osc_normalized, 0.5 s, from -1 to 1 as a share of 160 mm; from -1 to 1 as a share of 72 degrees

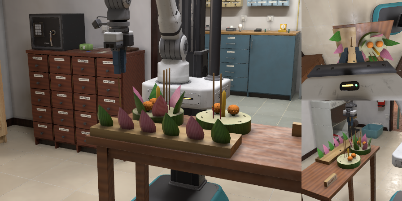R 601 42 200, 0 0 -100, -100 0 0, 22. Base. Camera 1652 672 388, -87 -43 -23, -44 90 -1

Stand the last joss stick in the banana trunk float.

[-0.009, -0.012, -0.239, 0.022, -0.003, 0.000, 0.60, 0.000, 0.000, 0.000]
